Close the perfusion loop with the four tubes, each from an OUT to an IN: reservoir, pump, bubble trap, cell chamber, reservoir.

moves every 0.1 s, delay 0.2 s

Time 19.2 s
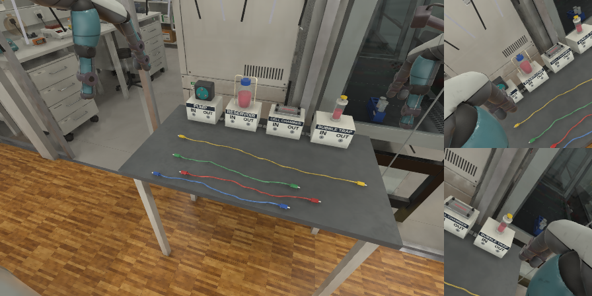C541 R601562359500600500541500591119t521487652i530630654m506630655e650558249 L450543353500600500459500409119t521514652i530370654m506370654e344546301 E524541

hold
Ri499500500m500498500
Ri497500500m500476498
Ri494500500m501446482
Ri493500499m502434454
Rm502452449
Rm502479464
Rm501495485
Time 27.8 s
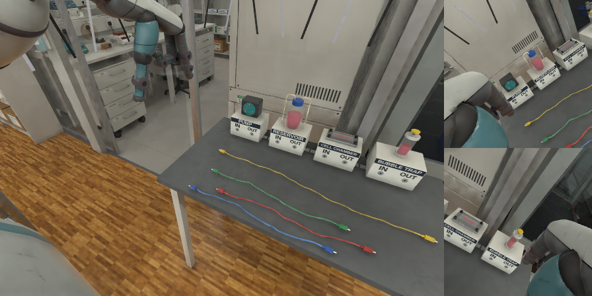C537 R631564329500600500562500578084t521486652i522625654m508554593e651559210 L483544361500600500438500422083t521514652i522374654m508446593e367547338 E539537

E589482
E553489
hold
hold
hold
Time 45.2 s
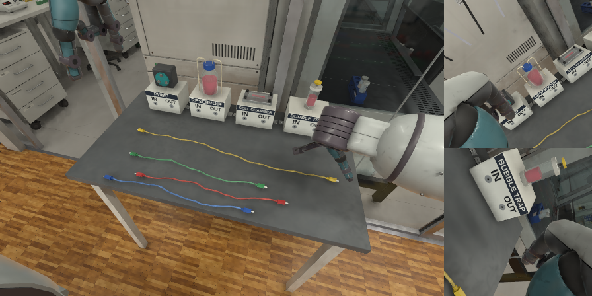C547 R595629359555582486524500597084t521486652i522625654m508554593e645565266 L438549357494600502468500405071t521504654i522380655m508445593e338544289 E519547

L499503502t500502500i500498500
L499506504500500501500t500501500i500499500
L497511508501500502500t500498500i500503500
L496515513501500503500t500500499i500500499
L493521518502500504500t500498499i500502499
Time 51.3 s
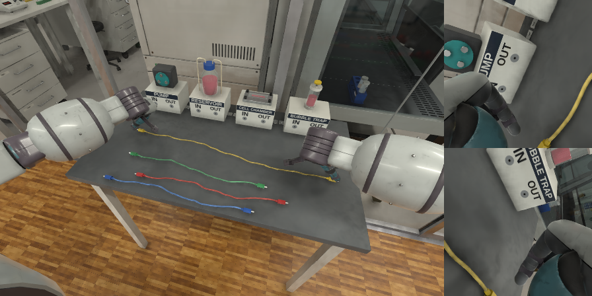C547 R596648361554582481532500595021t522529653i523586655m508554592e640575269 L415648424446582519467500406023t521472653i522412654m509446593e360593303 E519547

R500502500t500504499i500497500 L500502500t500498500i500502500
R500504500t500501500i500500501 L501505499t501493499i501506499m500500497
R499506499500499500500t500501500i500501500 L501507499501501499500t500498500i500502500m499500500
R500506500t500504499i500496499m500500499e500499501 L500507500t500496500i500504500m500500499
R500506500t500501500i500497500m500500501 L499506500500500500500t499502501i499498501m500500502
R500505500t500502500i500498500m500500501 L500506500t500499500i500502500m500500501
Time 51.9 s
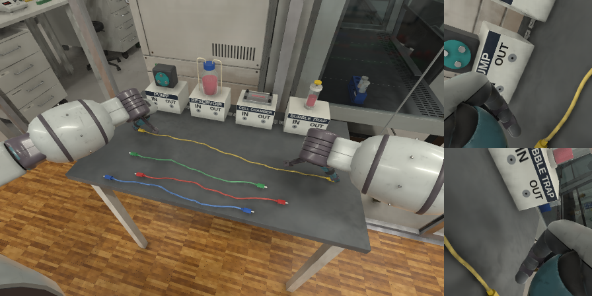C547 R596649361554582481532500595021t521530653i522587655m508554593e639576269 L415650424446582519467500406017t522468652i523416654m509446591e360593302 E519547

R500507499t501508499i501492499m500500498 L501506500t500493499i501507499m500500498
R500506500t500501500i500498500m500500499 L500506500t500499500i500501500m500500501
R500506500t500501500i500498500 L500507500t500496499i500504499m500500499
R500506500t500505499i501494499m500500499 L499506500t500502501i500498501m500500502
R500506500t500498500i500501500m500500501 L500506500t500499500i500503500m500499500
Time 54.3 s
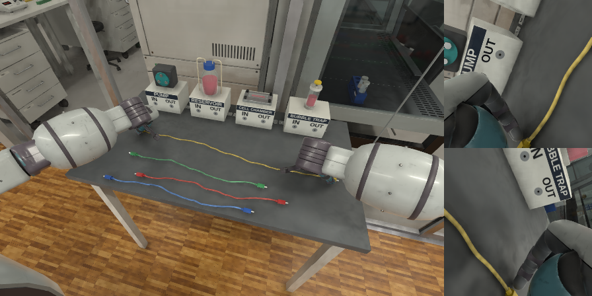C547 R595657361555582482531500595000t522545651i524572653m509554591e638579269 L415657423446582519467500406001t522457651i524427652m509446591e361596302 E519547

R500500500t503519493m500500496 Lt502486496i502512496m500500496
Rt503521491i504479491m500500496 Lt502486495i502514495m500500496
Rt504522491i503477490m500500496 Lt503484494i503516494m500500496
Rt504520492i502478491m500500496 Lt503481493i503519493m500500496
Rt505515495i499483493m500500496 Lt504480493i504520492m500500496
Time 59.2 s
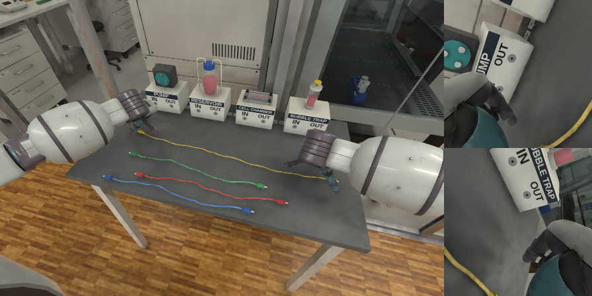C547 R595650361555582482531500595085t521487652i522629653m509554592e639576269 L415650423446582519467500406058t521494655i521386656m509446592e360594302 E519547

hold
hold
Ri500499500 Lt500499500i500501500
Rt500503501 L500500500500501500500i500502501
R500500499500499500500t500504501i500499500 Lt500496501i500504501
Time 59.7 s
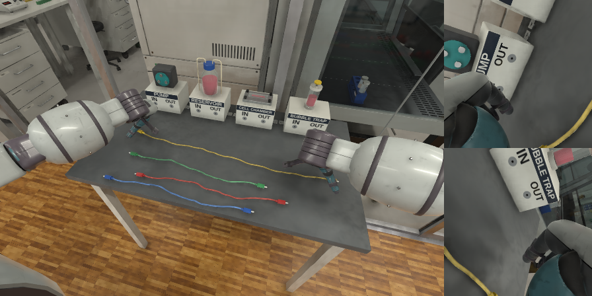C547 R595650361555582482531500595085t521487652i522629653m509554592e639576269 L415650423446582519467500406086t521514652i522370653m509446592e360594302 E519547

Rt500505501i499494501 L499500499500501500500t500494501i500506501
R501500499500499500500t500503501i500493502 L499501499499502500500t500493502i500507502
R501501500500499501500t500508502i500488503m500500499 L498500499499503499500t500490502i500510502m500500498
R501501499t500503500i500495501m500500501 L498501499500503499500t500497500i500504500m500500501
R501501499500498501500t500505500i500494500 L498501499500503499500t500496499i500504499m500500501
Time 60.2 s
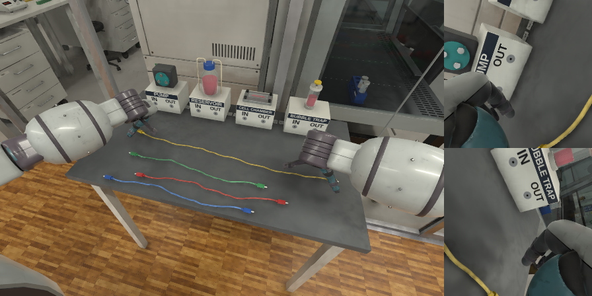C547 R595650361555582483530500595076t521492653i521622654m509554592e640576268 L415650423447582520464500407074t521507654i522378655m509446592e359593302 E519547

R501501499501498501500t500505499i500494499 L499501499500503499500t500495499
R502501499501498501500t500508499i500498499 L499500500499503499500t500491500i500504500
R502501499t500509499i500497499 L499501500499503499500t500490500i500506500
R502501499500499501500t500510500i500495500 L498501500500503500500t500495500i500508500
R501501499500498501500t500509498i500491500 L498501499500503500500t500494500i500509500
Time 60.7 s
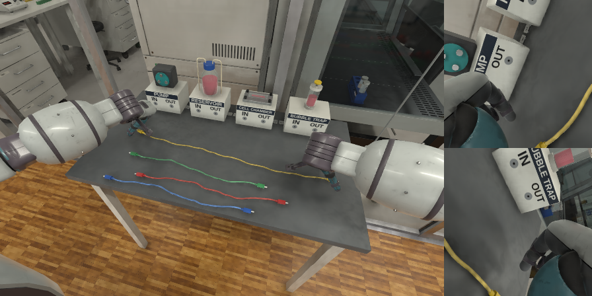C547 R596650360554583485527500596060t521503653i522613655m509554593e641576266 L414650423449583522459500409060t522496653i522386655m509446593e357591300 E519547

R501501499t500506499i500490494 L498501499500503499500t500495498i500509494
R501501499500498501500t500505495i501490488 L498500499499503499500t501491492i501510489
Rt501506490i501494490e503496498 L498501499499503499500t502489484
R501501500500499501500t502508485i502495489 L499501500500503499500t502490482i501505489
R501501500500499501500t502508485i502495491 L498502499500503499500t501493488i501505491
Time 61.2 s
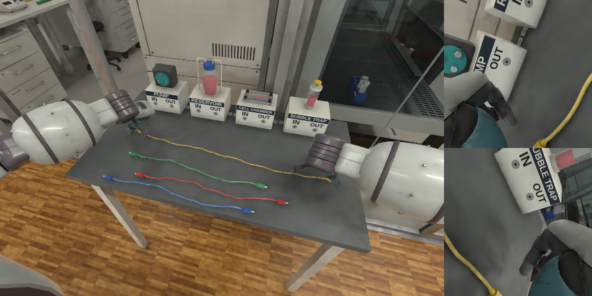C547 R596651360553584487524500597041t522515650i522598646m509554593e642576265 L413651423451584524455499411039t522484649i523402646m509446593e355589299 E519547

R502502499500498501500t501509490i502493493 L498501499499503499500t500493495i502507493
Rt500506496i501492497 L498500499499503499500t500494499i501508497
R501501499t500507499i501491499 Lt500492499i501509499
R500501499t500507500i500495500 L499501500500502500500t500500499i500502499m500500499
R500501499500499501500i500496500 L500501500t501492497i502509496m500500496
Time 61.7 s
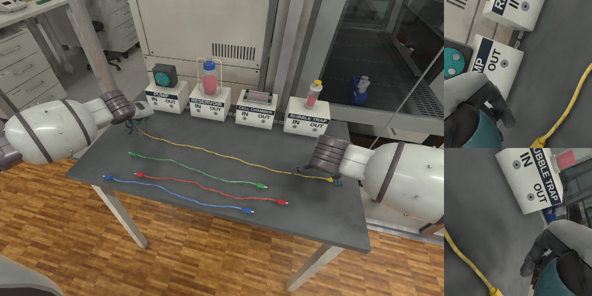C547 R597651360552584488522500597023t524527633i525588635m509554593e644575263 L413651422454585526450499413022t524471634i525412635m509446593e353586298 E519547

R500500500t500500499i500498499m500500499 Lt500501500i500502500m499500500
Rt501505498i501491497m500500496 Lt500498501i500502501m500500501
Rt500498500i500499500m499500500 Lt500499501
Rt500501501m500500501 Lt501495498i501506498m500500499
Rt500503499i500498500m500501500 Lt500501500i500501500m500500501
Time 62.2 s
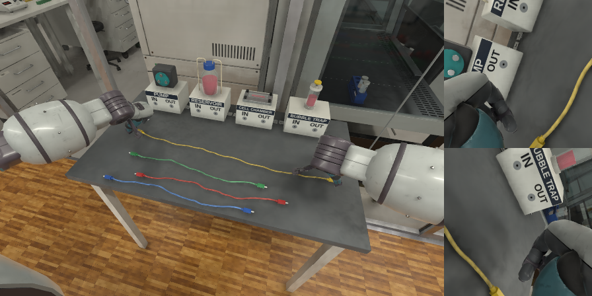C547 R597651360552585488521500598011t524535632i526578633m509554591e644575262 L413651422454585527449499414015t524467633i526418635m508446592e353586298 E519547

Rt500501501i500501501m500500501 Lt500499500i500501500m500500501
R501501500502500499500 L499501501501500499500t499501501i499497501
R502502500504501499500m500500501 L498502501503500497500i500498501
R502504499506502499500 L497504502505500496500
R502504499506502498500 L497504502506500496500
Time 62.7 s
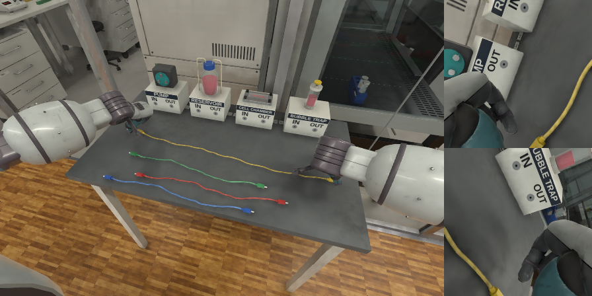C547 R597651360552585490522499598012t524535633i526581635m508554593e644575262 L413651422455585528449501414012t524465633i526419635m509446593e353586297 E519547

R502505499505501498500 L497505502505500497500
R502505500 L499506501
R501506500 L500506500
R501507501 L501506500
R500507501 L500506500
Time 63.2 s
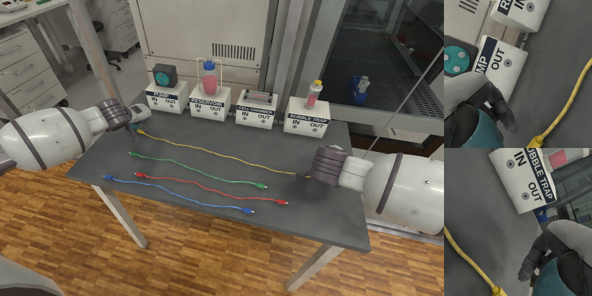C547 R598654360554584495524491597013t524535634i526581635m509554593e644577261 L412654424459585534449509414013t524465633i526418635m509446593e351587295 E519547

R500506500 L500507500
R499506500 L499507500
R500506500 L500507500
R500506500e499500502 L500506500
R500505500 L500505500
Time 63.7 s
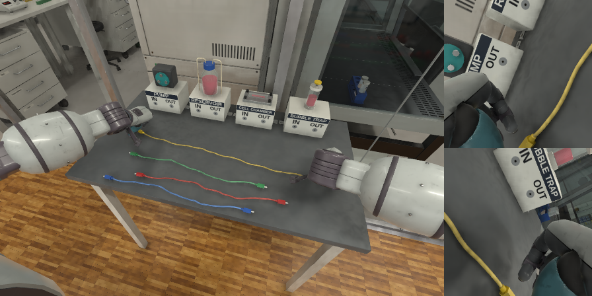C547 R598657360554584495524491597013t524535634i526581635m509554593e644579261 L412657424459585534449509414013t524465633i526418635m509446593e352588294 E519547

R500504500 L500505500
R500504500 L500504500
R500503500 L500503499
R500502500 L500502499
R500502500
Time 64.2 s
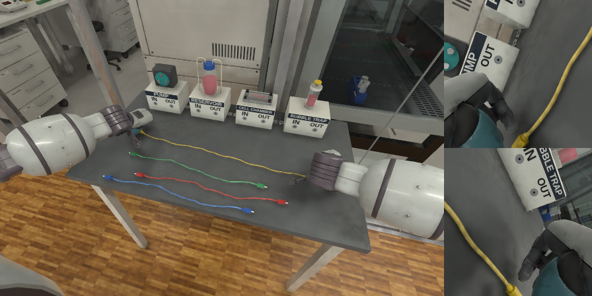C547 R598659360554584495523491597013t524535634i526581635m509554593e643579261 L412659423459585533449509414013t524465633i526418635m509446593e352590294 E519547

L500501501
L500501501
R500501500
L500501500
R500502500 L500501499
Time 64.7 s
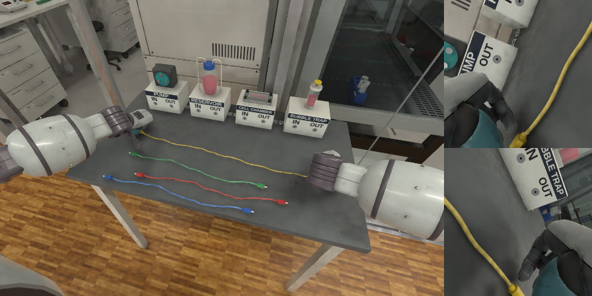C547 R598660360554584495523491597013t524535634i526581635m509554593e643580261 L412660423459585534449509414013t524465633i526418635m509446593e353590294 E519547

R500502500 L500502500
R500500500t501500500 L500500500t501500501
hold
hold
hold
Lt501501500
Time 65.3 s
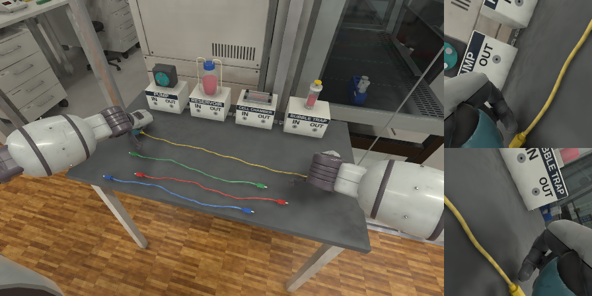C547 R598660360554584495523491597013t524535633i526581635m509554593e643580261 L412660423459585534449509414012t524465633i526418635m509446593e353590294 E519547

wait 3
R500501500
R501501500
R501502500 Lt501501501
Rt500504500i500496500
Rt500505500i500495500
Ri500495500
Ri501495500
Ri501495500
Rt501501500i501495500
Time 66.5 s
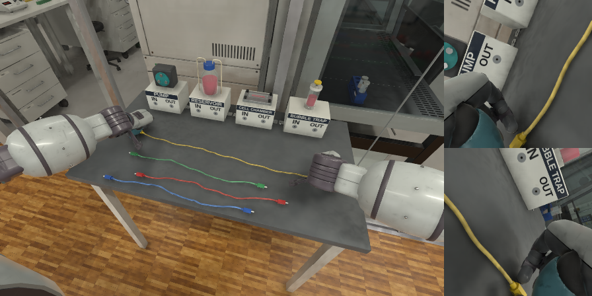C547 R599660360554584495523491597006t524539633i526577635m509554593e643580261 L412660423459585534449509414013t524465633i526418635m509446593e353590294 E519547

Rt500503500i500495500
Rt500504500i500495500
Rt500501500i500498500
Ri500498499m500500499
Rt501503498i501497498m500499496
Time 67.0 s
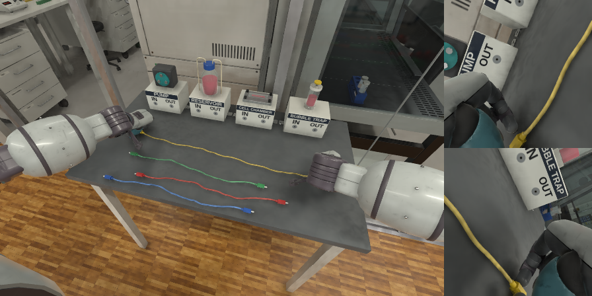C547 R599660360554584495523491597001t524541633i527571636m509554593e643580261 L412660423459585533449509414013t524465633i526418635m509446593e353590294 E519547

hold
Rt501504498i501496498m500500496
Rm500500496
Rt500504499m500500496
Rm500500496
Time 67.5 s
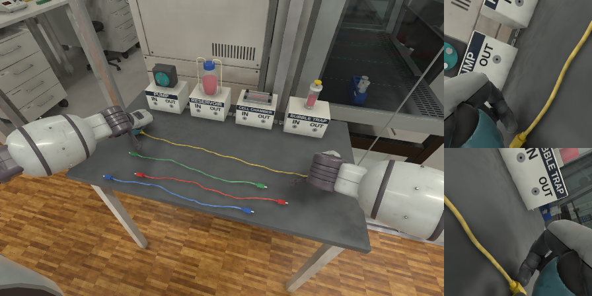C547 R599660360554584495524491597001t524541633i527571635m509554589e643580261 L412660423459585533449509414013t524465633i526418635m509446593e353590294 E519547

hold
Rm500500497
hold
Rm500501498 Lt500499500i500502500
Lt500496500i500505500
hold
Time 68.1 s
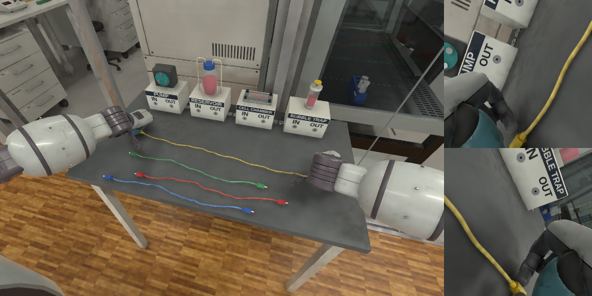C547 R599660360554584495524491597001t524541633i527571635m509554582e643580261 L412660423459585533449509414013t524465633i526418635m509446593e353590294 E519547

Lt500496500i500505500
Li501505500
Li501505500
Lt500498500i500505500
Lt500497500i500505500
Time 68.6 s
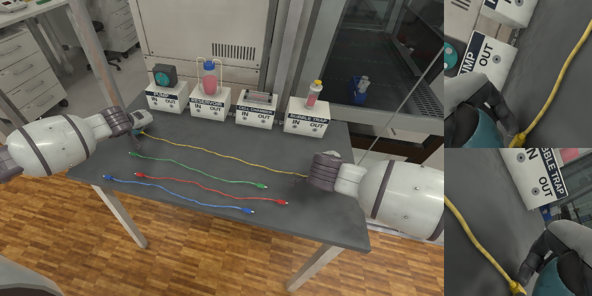C547 R599660360554584495524491597001t524541633i527571635m509555581e643580261 L412660423459585534449509414005t524461633i526425636m509446593e353590294 E519547

Lt500496500i500505500
L500501501t500500499i500501499
Lt501498498i501502498m500500498
L499502500t501497498i501503498m500501496
Lt501496499i501504499
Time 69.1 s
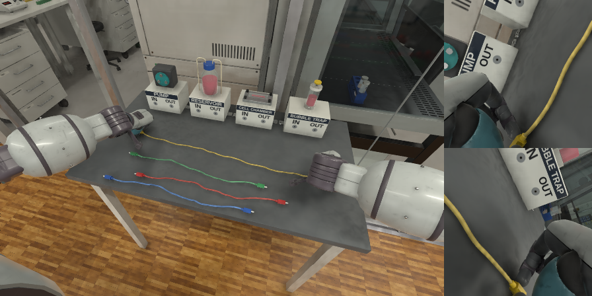C547 R599660360554584495524491597001t524541633i527571635m509555581e643580261 L412660423459585534449509414001t524459634i527430636m509446593e353590294 E519547

Lm500500496
Lm500500496
Lm500500496
Lm500500496
hold
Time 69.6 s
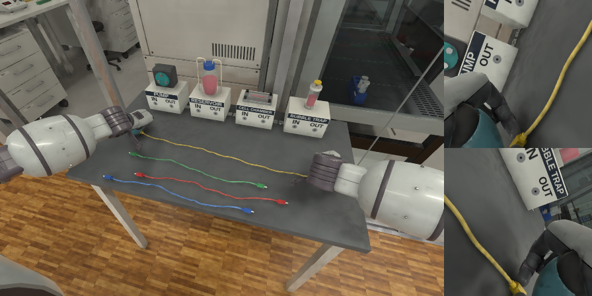C547 R599660360554584495524491597001t524541633i527571635m509555581e643580261 L412660423459585534449509414001t524459633i528430636m509446587e353590294 E519547

Lm500499497
hold
hold
Lm500499498
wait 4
R500498500 L500499500
R500495500 L500496500
